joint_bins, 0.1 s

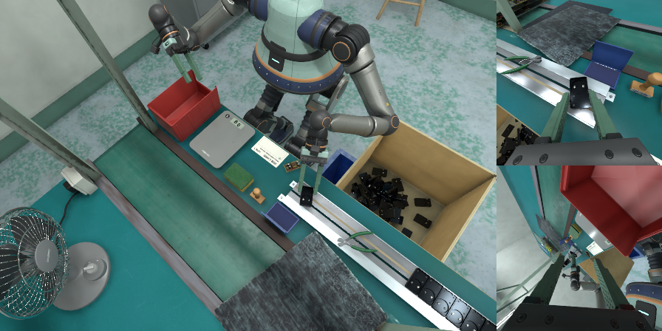R joints 46 31 -8 114 -91 98 113, 436 -120 225, 23 79 -57, -76 -22 -61, 58. L joints 6 49 -3 131 -162 94 57, 450 398 64, 63 36 -69, 53 -85 4, 38. Torso joints 205. Camera 789 553 964, -27 -36 -89, -68 73 -9

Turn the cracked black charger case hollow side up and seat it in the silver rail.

128 128 128 128 128 128 128 184 128 133 124 128 129 126 133 0 128
